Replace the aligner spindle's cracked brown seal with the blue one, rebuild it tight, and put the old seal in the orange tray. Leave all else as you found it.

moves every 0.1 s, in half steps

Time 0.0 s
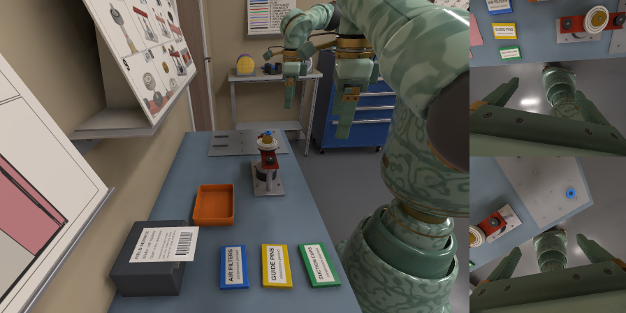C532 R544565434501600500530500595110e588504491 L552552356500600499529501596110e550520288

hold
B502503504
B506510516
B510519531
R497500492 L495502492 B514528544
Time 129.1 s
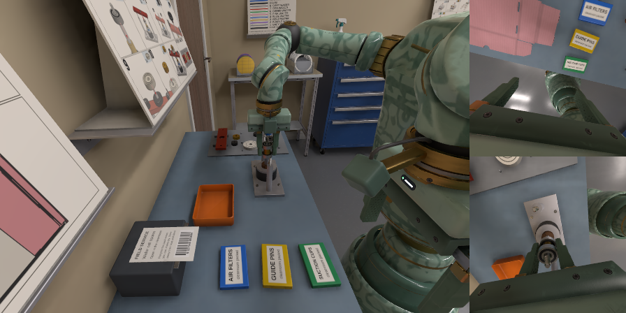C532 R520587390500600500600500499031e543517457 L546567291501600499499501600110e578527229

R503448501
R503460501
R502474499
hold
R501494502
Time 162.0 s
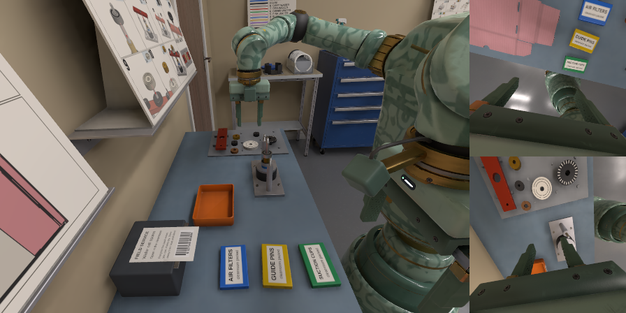C532 R507575413500600499600500499050e551510467 L546567291501600499499501600110e578528229

R438542604501500502503
R438548604
R437550602
R440554599
R444552593
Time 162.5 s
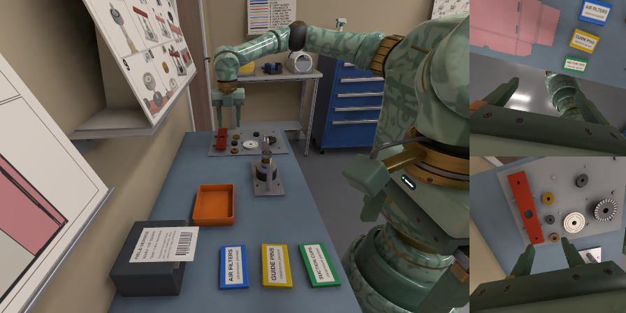C532 R490588439500600499600500499053e554518472 L546567291500600499499501600110e578527229

R452548579
R462542560
R476532537
R487524520
R493514509
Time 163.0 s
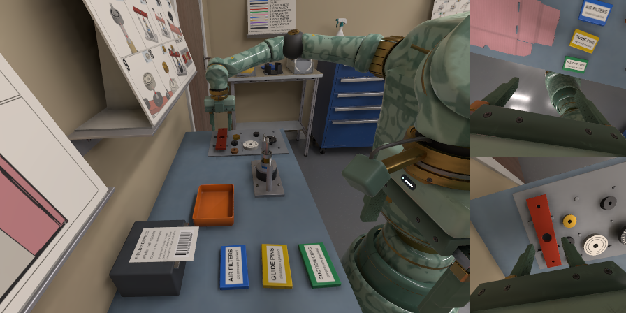C532 R483597452500600500600500499053e551524471 L546567291500600499499501600110e578527229

hold
hold
hold
hold
R502520499
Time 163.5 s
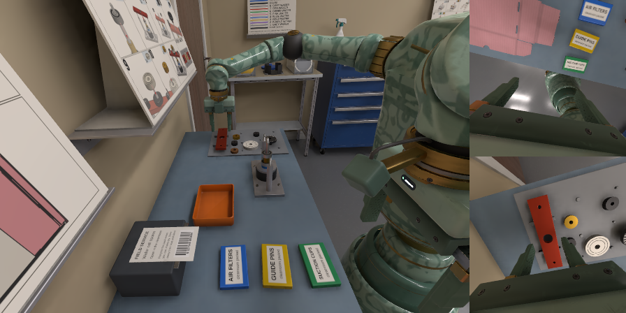C532 R483598452499600500600501499053e551525470 L546567291501600499499501600110e578527229

R501540497500498500500
R499542498
R500530500
R501518502
R503512501
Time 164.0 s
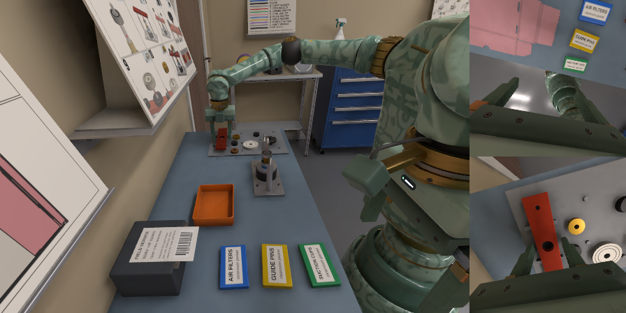C532 R483607452500600500600500500053e550529469 L546567291501600499499501600110e578527229

R500506500
R500502500500500500476
hold
R502498499
hold
R502496499
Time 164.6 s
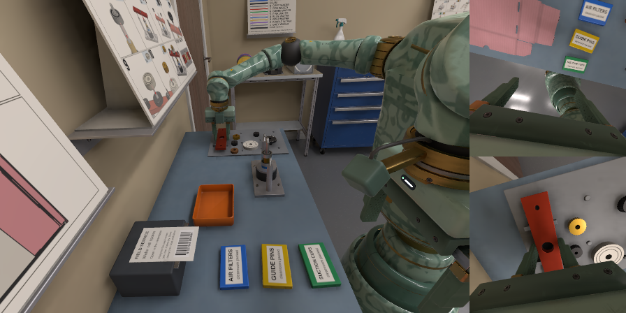C532 R483607452500600500600500500039e550530469 L546567291501600499499501600110e578527229

R502484499
R504470499
R509454486
R520442469
R534434446
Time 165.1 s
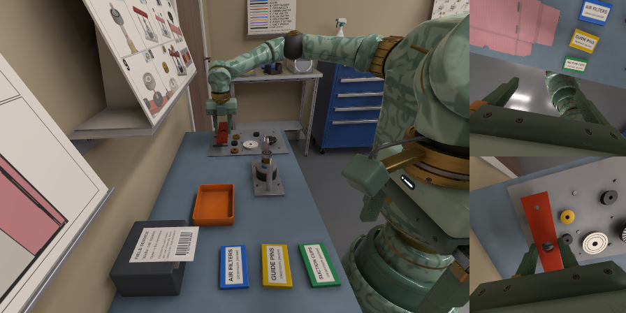C532 R486597447499600500600501500039e551525471 L546567291501600499499501600110e578527229

R547432428
R554434414
R558436408e505460496
R559442406e500460489
R561446403
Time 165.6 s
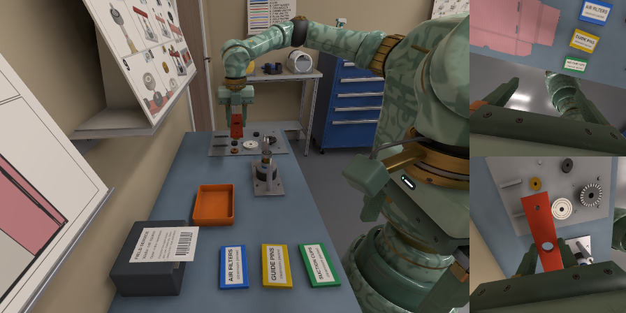C532 R500580424499600500600501500039e554514472 L546567291501600499499501600110e578527229

R561450403
R560452401
R563458398499500498500
R564466400
R557486411
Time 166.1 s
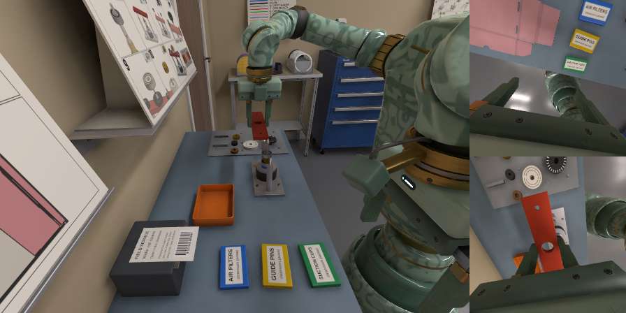C532 R516570398499600500600501500039e549507463 L546567291501600499499501600110e578527229

R545508428499500498500
R526530457
R509540484
R503536497
R503524501
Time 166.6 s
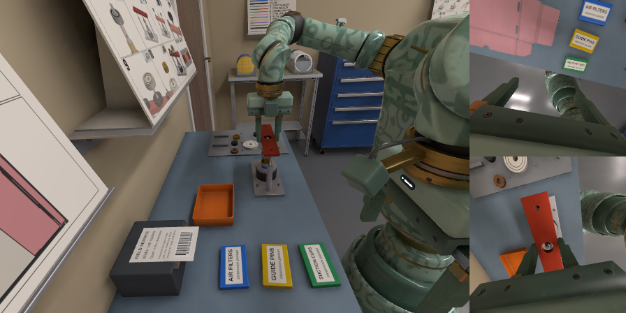C532 R520578390500600500600500499039e544510457 L546567291501600499499501600110e578528229

hold
R500502500
hold
hold
hold
R502502499
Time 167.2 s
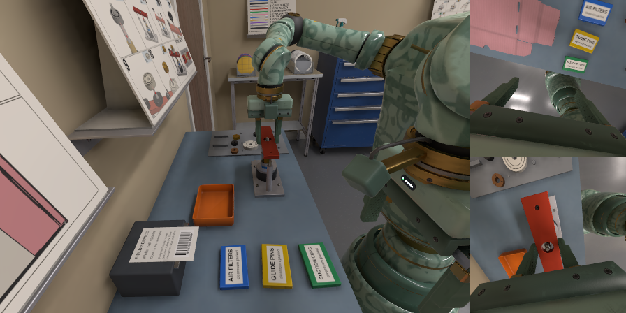C532 R520579390500600500600500499039e544511457 L546567291501600499499501600110e578527229

R500506500
R500506500
R500506500
R502506499
R502506499
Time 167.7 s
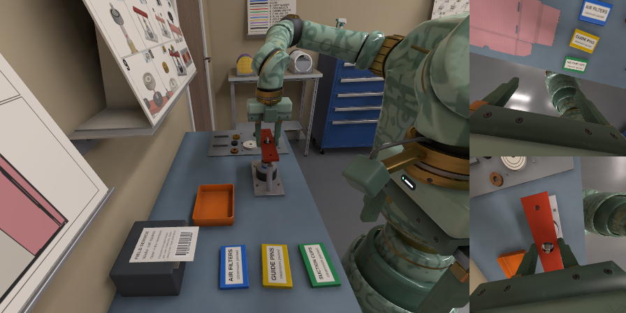C532 R520581390500600500600500499039e544513457 L546567291501600499499501600110e578527229

R500506500
R501506502
hold
R502500499
hold
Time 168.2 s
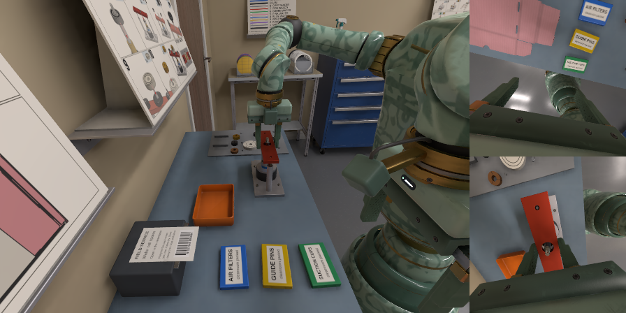C532 R520583390500600500600500499039e544513457 L546567291501600499499501600110e578527229

hold
R501508502
R501518502
R501518502
R502512499
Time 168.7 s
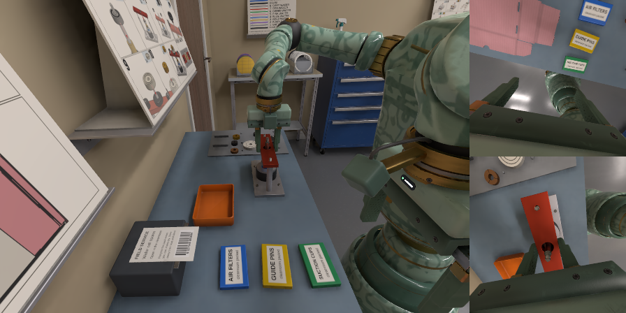C532 R520586390500600500600500499039e543515457 L546567291501600499499501600110e578528229

R502506499
R502502499500500500515
R500500500500500500514
hold
hold
hold
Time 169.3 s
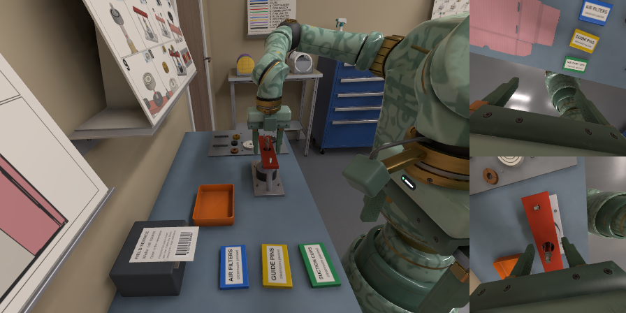C532 R520587390500600500600500500053e543516457 L546567291501600499499501600110e578527229

R503490501
R503478501
R502466499
R502458499
R500448500
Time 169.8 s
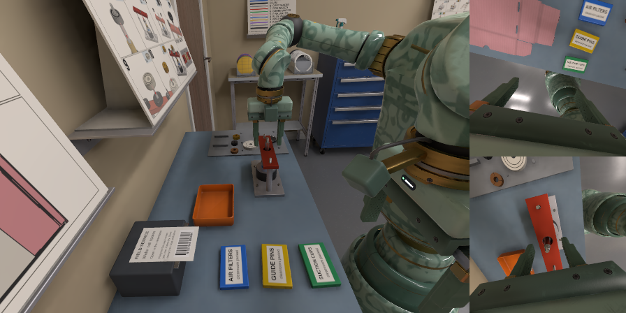C532 R520579390500600500600500500053e544512457 L546567291501600499499501600110e578527229

R500440506500500500495
R500454543
R501478584500500500496
R499506612
R497528624500500500495
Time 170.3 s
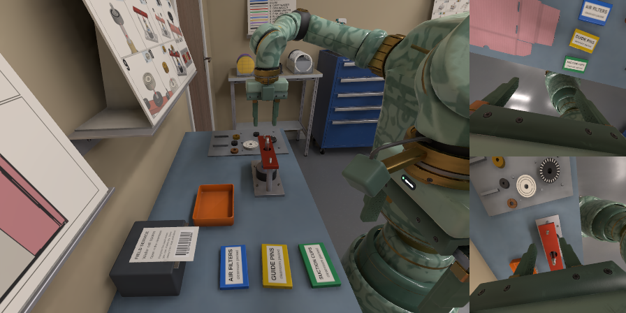C532 R520573409500600499600500500039e553509469 L546567291501600499499501600110e578528229

R498542626
R497546624502500499497
R497550624
R497554624e562528549
R498556619
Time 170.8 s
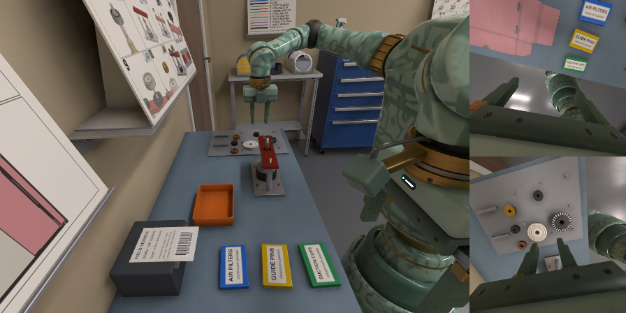C532 R519586441500600499600500500036e572518487 L546567291500600499499501600110e578527228

R497556611
R499552595503502501500
R499544574
R499534548
R500524528
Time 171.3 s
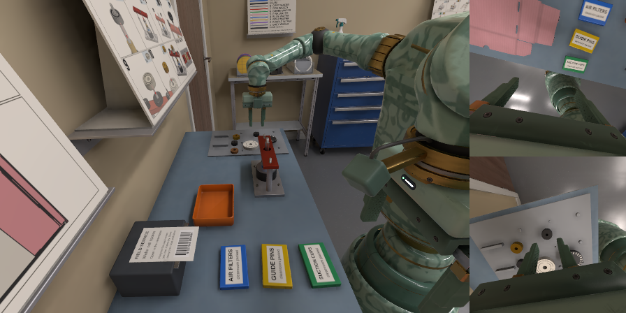C532 R519598461500600500600500499036e581524492 L546567291501600499499501600110e578527229

R501514513
hold
hold
R500498500
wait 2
R500520500
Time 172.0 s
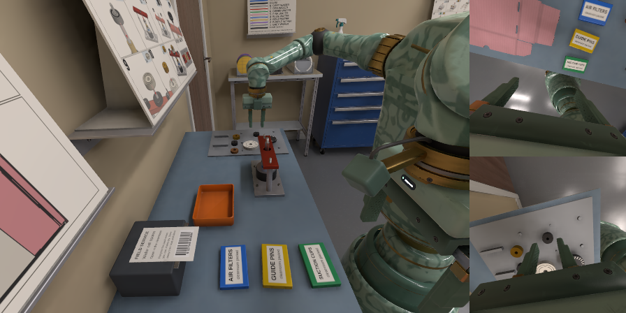C532 R518599462500600500600500499036e581525493 L546567291501600499499501600110e578527229

R500538500
R500540500
R500530500
R502520499
R502512499
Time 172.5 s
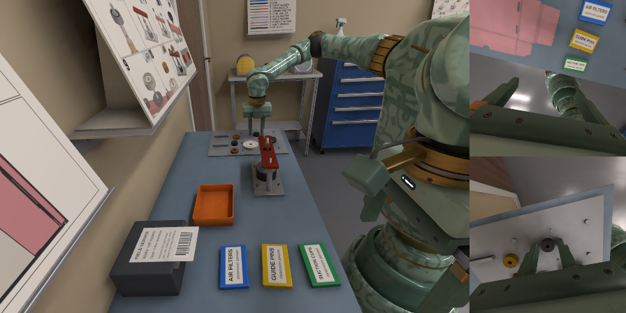C532 R519608462500600500600500499036e579527492 L546567291501600499499501600110e578527229

R500506500
R500502500500500500479
hold
hold
hold
R500496500
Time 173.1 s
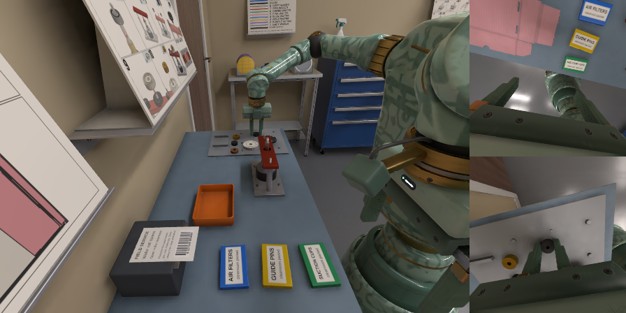C532 R518609462500600500600500499025e579528492 L546567291501600499499501600110e578527229

R500486500
R502470499500498500500
R502452488500484500500
R502436473500470500500
R503426447500458500500e489464494
